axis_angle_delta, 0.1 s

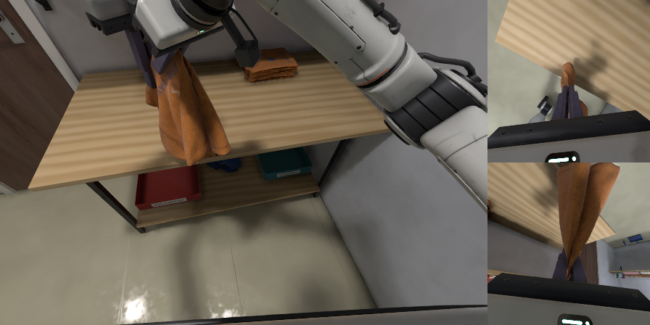R 545 129 1100, 50 53 -68, -73 69 0, 8. L 586 174 1045, 6 7 -100, 73 -69 0, 4. Base. Head -3 52. Camera 145 -4 1294, 62 -3 -78, -5 -100 0

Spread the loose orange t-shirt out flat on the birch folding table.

right position: 0.2 0.1 -0.2; rotation: 0.69 -0.70 0.16 3.5; gripper: 0.5
left position: 0.3 0.4 0.1; rotation: 0.73 -0.67 0.14 3.6; gripper: 0.1
base: 0.0 0.0 0.0
